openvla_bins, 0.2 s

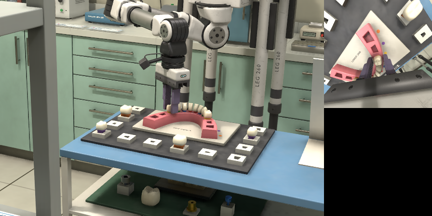R 25 -3 1557, -4 95 32, -52 -29 80, 30. Camera 554, 3 -95 -32

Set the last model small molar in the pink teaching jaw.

128 128 128 128 128 128 75
